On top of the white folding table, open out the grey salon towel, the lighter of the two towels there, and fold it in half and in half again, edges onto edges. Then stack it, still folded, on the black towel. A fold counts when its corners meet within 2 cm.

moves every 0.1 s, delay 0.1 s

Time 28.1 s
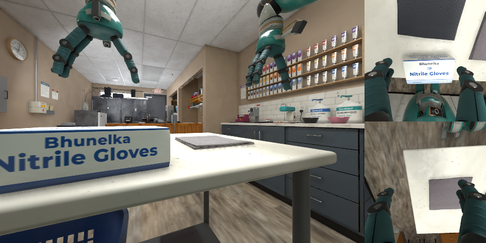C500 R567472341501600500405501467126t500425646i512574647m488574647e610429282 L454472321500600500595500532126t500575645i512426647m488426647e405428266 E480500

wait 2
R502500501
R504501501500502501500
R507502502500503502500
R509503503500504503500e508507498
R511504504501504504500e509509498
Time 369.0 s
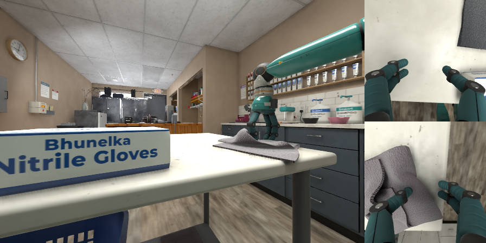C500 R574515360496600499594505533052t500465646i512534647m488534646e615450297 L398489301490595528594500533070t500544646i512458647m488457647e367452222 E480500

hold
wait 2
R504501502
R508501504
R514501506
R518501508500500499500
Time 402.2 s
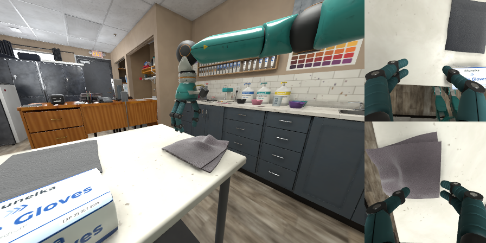C513 R509533356500600499429499430062t500460645i512539647m488539647e578468331 L386492255480595523576500565070t500544646i512458647m488457647e392462172 E460514

R495535493
R496527494
R497519496
R498514498
R499508499
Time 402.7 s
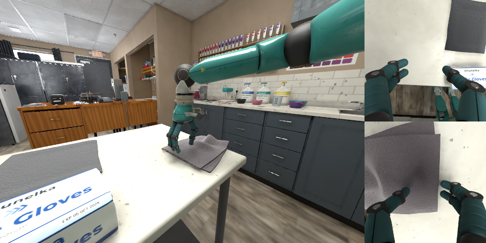C513 R506549352498600498430498429062t500460645i512539647m488539647e576476331 L386492255480595523576500565070t500544646i512458647m488457647e392462172 E460514

hold
R500500500
hold
hold
R500502500
R500504500500501500500
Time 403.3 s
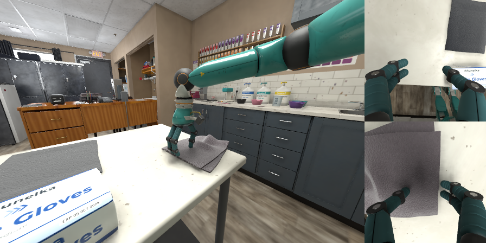C513 R506551352498600498429497429062t500460645i512539647m488539647e576477331 L386492255480595522576500565070t500544646i512458647m488457647e392462172 E460514

R500505500
R500505500
R500506500
R500506500
R500499500
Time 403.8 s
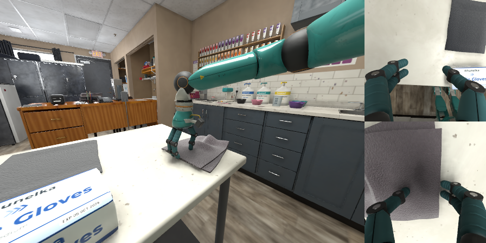C513 R506553352498600499429498430062t500460645i512539647m488539647e576478331 L386492255480595523576500565070t500544646i512458647m488457647e392462172 E460514

R500499500
hold
Rt500500501
hold
hold
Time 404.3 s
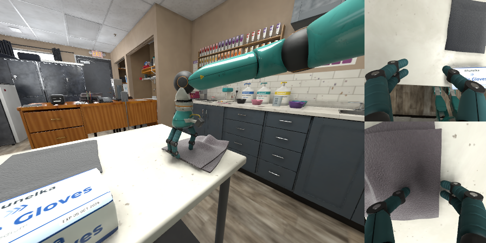C513 R506553352498600499429498430062t500460646i512539647m488539647e576478331 L386492255480595522576500565070t500544646i512458647m488457647e392462172 E460514

R499501500
R496501497
R492500495
R488501492
R485501490
R486500490t500501499
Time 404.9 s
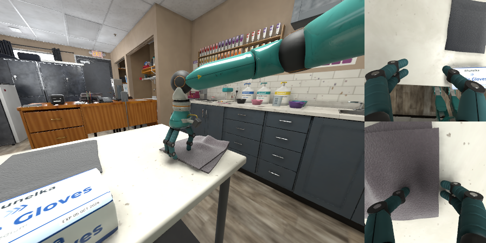C513 R503553350498600499429498430063t500459646i512539647m488539647e573478332 L386492255480595522576500565070t500544646i512458647m488457647e392462172 E460514

R488500492
R491501494t500502499
R494500496
R497500498
hold
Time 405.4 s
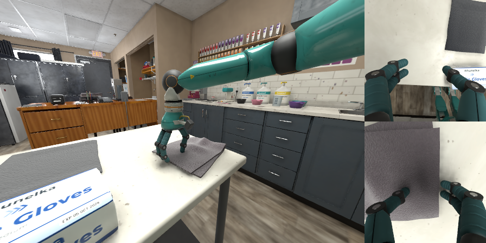C513 R497553346499600499429498430062t500460645i512539647m488539647e569479332 L386492255480595522576500565070t500544646i512458647m488457647e392462172 E460514

hold
Rt500504501i500497500m500497500
R501500501499500500500t500505501i500495500m500495500
R502500501t500505500
R502501502t500505500i500495500m500495500
R502501502t500505500i500495500m500495500
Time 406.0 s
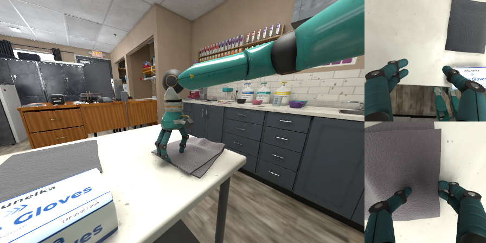C513 R497553346498600498429497430054t500464646i512535647m488535647e569479332 L386492255480595522576500565070t500544646i512458647m488457647e392462172 E460514

R502501502t500505500i500494500m500495500
R502501502t500505500i500494500m500495500
R502501502t500505500i500494500m500495500
R502501502t500505500i500494500m500495500
R502501502t500505500i500494500m500495500
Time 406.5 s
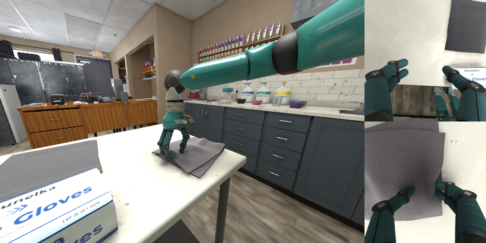C513 R499553348498600498429497430041t500470646i512527647m488528647e570479332 L386492255480595522576500565070t500544646i512458647m488457647e392462172 E460514

R502501502t500505500i500494500m500495500
R502501502t500505500i500494500m500495500
R502501502t500505500i500494500m500495500
R502501502t500505500i500494500m500495500
R503501503t500506500i500494500m500495500
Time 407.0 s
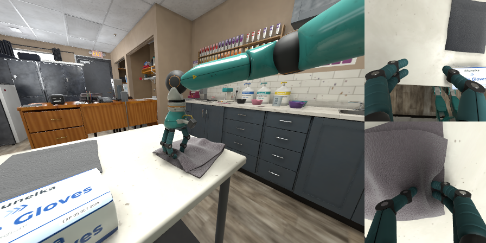C513 R500553349498600498429497430027t500476646i512519647m488521647e571479332 L386492255480595522576500565070t500544646i512458647m488457647e392462172 E460514

R503501503t500506500i500494500m500495500
R502501502t500506500i500494500m500495500
R502501502t500506500i500494500m500494500
R502501502t500506500i500493500m500494500
R502501502t500506500i500493500m500494500
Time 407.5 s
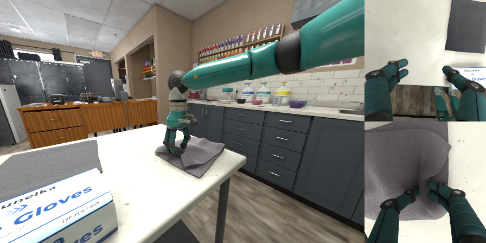C513 R501553350498600498429497430012t500483646i512511647m488514647e572479332 L386492255480595522576500565070t500544646i512458647m488457647e392462172 E460514

R502501502t500506500i500493499m500494500
R502501502t500507499i500492498m500494499
Rt500502499i500492498m500493499
Ri500496498m500492499
hold
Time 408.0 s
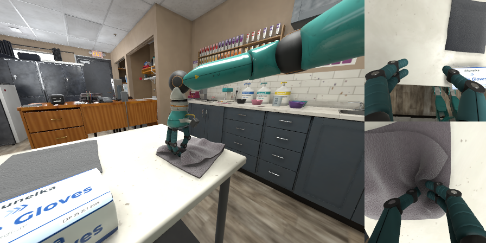C513 R502553351498600498429497430005t500486647i512507649m488509648e572479332 L386492255480595523576500565070t500544646i512458647m488457647e392462172 E460514

Rm500492499
Rt500505498i500494498m500496498
R500500500t500511496i500489496m500492496
R501496501t500517492i500485493m500488493
R503490503t500518492i500484493m500486493
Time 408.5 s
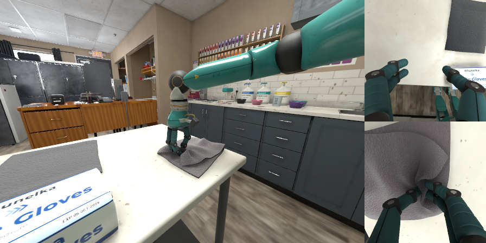C513 R502553351498600498429497430002t500487646i512505648m488506647e572479332 L386492255480595522576500565070t500544646i512458647m488457647e392462172 E460514

R505484505
R506480506
R507479507i500486493
R508480507
R508483507
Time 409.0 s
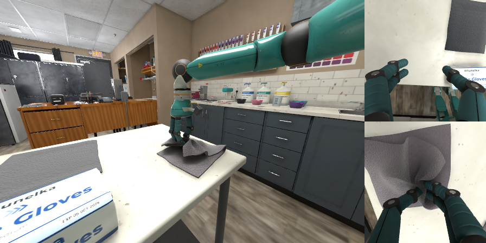C513 R505543354498600498429497430000t500487645i512504647m488505647e575475331 L386492255480595523576500565070t500544646i512458647m488457647e392462172 E460514

R506486506
R504490505
R503493503
R502497502
hold
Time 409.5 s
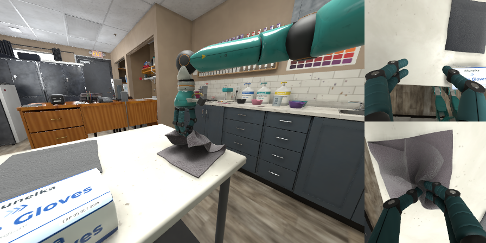C513 R507537356498600498429497430000t500487645i512504647m488505647e577472331 L386492255480595522576500565070t500544646i512458647m488457647e392462172 E460514

R500500500
hold
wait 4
R504494504501500500500
R509488509501499500500
R513482513501499500500
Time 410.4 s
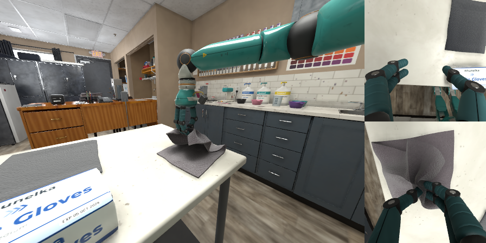C513 R509535358498600499429498429000t500487645i512504647m488505647e578471331 L386492255480595522576500565070t500544646i512458647m488457647e392462172 E460514

R516479515501499499500
R517478516501499499500
R517479516501498499500
R518480518501497499500
R519482519500497499500
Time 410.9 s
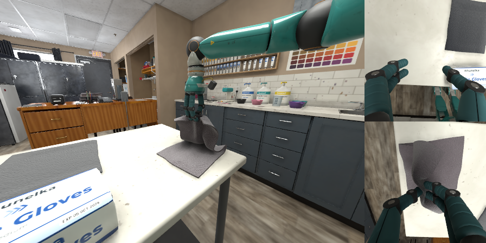C513 R517524366499600500432500427000t500487645i512504647m488505647e582466330 L386492255480595523576500565070t500544646i512458647m488457647e392462172 E460514

R519483520500497500500
R518485520500497500500
R516487517500496500500
R513491514500496500500
R510494511500497500500
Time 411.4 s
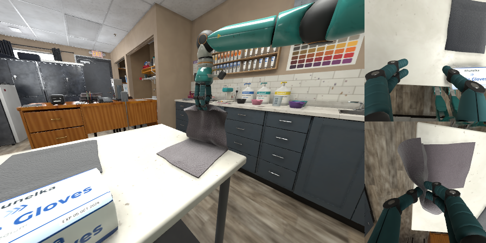C513 R527516376499600500436500423000t500487645i512504647m488505647e584463329 L386492255480595522576500565070t500544646i512458647m488457647e392462172 E460514

R506496508
R503498504
hold
hold
hold
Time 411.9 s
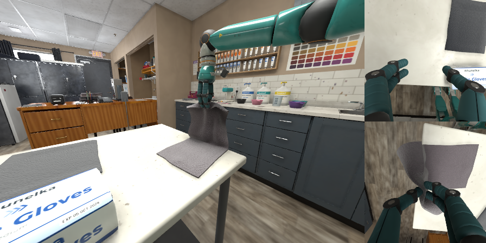C513 R529514379499600500438500422000t500487645i512504647m488505647e584463329 L386492255480595522576500565070t500544646i512458647m488457647e392462172 E460514

hold
hold
hold
R500500500500499500500
hold
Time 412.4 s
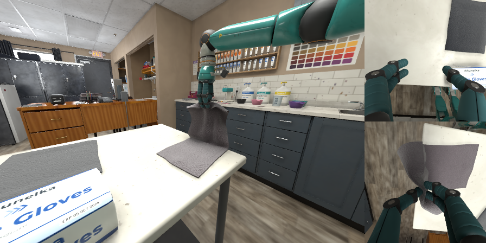C513 R529514379499600500438500422000t500487645i512504647m488505647e584463329 L386492255480595522576500565070t500544646i512458647m488457647e392462172 E460514

hold
hold
hold
hold
hold
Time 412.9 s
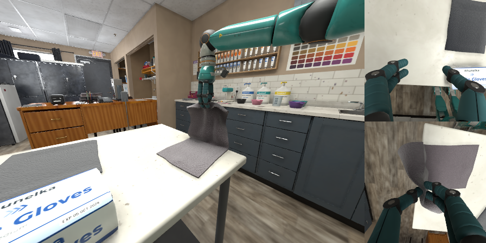C513 R529514379499600500439500421000t500487645i512504647m488505647e584463329 L386492255480595522576500565070t500544646i512458647m488457647e392462172 E460514

hold
hold
hold
hold
R499501499
R497504493500502500500
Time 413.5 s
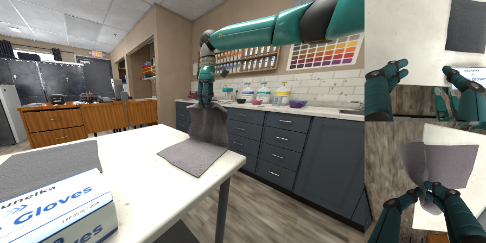C513 R529514379499600500439500421000t500487645i512504647m488505647e584463329 L386492255480595522576500565070t500544646i512458647m488457647e392462172 E460514

R495509487500504500500
R492514481500505499500
R489518477500504499500
R485519478500503500500
R483520480
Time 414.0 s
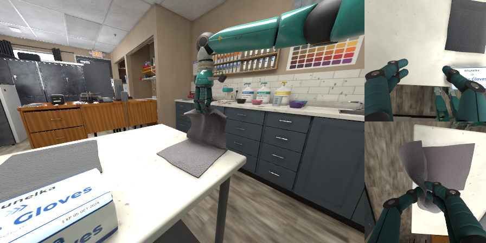C513 R526520371500600500434501425000t500487645i512504647m488505647e586464328 L386492255480595522576500565070t500544646i512458647m488457647e392462172 E460514

R483522481
R484525482
R486526484e494506502
R486527485
R486527486
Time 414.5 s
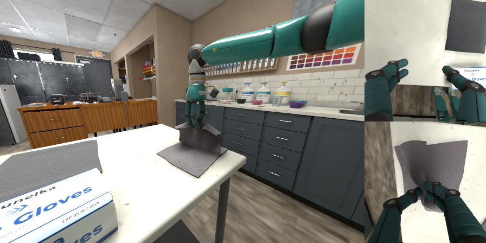C513 R517533361500600500433500426000t500487645i512504647m488505647e584468329 L386492255480595522576500565070t500544646i512458647m488457647e392462172 E460514

R488528486
R490523488
R493519491
R494514494
R496509496
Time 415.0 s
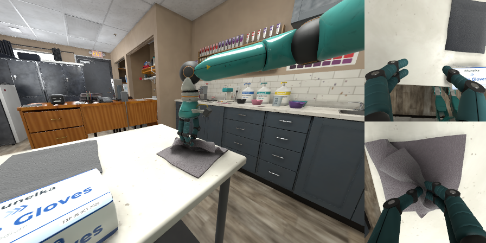C513 R511547354500600500433500426000t500487645i512504647m488505647e580474330 L386492255480595522576500565070t500544646i512458647m488457647e392462172 E460514

R498505497
hold
R500500500
hold
R500498501
R502491502
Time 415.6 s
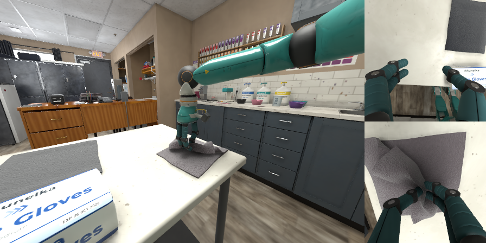C513 R510549353500600500433500426000t500487645i512504647m488505647e579476331 L386492255480595522576500565070t500544646i512458647m488457647e392462172 E460514

R504482505
R506474507
R508469510
R511468512
R514469515
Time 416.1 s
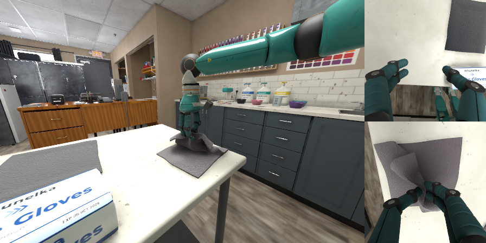C513 R512539356500600500433500426000t500487645i512504647m488505647e581471330 L386492255480595523576500565070t500544646i512458647m488457647e392462172 E460514

R515471516
R515473517
R517476520
R520480522
R521483523
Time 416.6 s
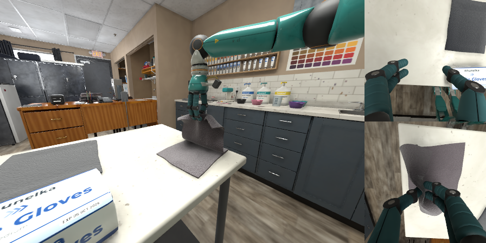C513 R521523365500600500433500426000t500487645i512504647m488505647e585465328 L386492255480595522576500565070t500544646i512458647m488457647e392462172 E460514

R522486524
R523493525
R523501526
R522509525
R521513523
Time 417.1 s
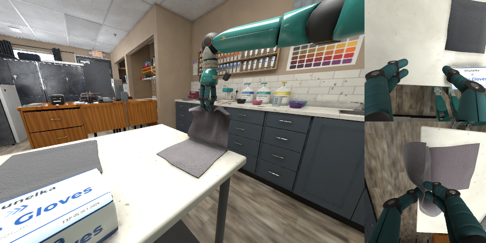C513 R533518379500600500433500426000t500487645i512504647m488505647e587464328 L386492255480595523576500565070t500544646i512458647m488457647e392462172 E460514

R516515518
R511515513
R508513508
R505509506
R503505503
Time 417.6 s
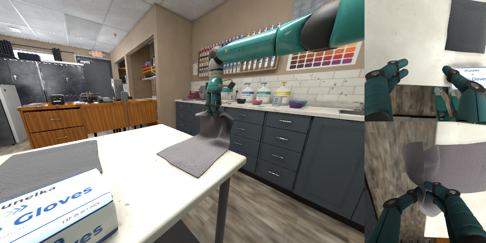C513 R540525388500600500433500426000t500487645i512504647m488505647e586467329 L386492255480595522576500565070t500544646i512458647m488457647e392462172 E460514

hold
hold
hold
R500500500
hold
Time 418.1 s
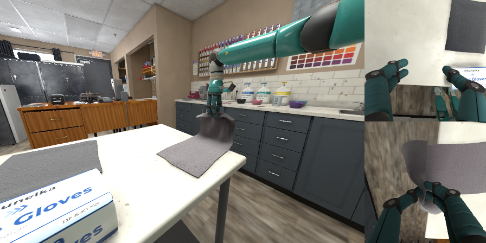C513 R541526389500600500433500426000t500487645i512504647m488505647e585468329 L386492255480595522576500565070t500544646i512458647m488457647e392462172 E460514

hold
hold
hold
hold
hold
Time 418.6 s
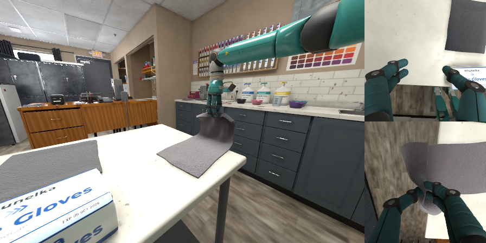C513 R541526389500600501433500426000t500487645i512504647m488505647e585468329 L386492255480595522576500565070t500544646i512458647m488457647e392462172 E460514

hold
hold
hold
R499500499
R495499494
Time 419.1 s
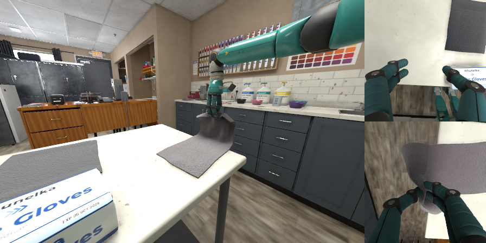C513 R541526389500600501433500426000t500487645i512504647m488505647e585468329 L386492255480595522576500565070t500544646i512458647m488457647e392462172 E460514

R489498488
R484497483
R481496479
R479498477499501500500
R479501477e500494499
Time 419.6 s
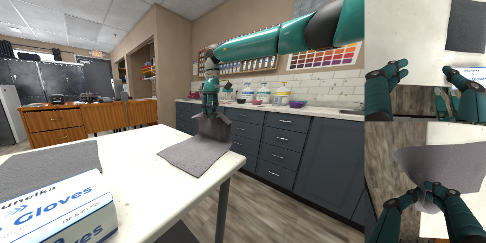C513 R534525380500600501433501426000t500487645i512504647m488505647e587467328 L386492255480595522576500565070t500544646i512458647m488457647e392462172 E460514

R479504477e499496500
R479505477
R480509478
R481512479500500501500
R482515479
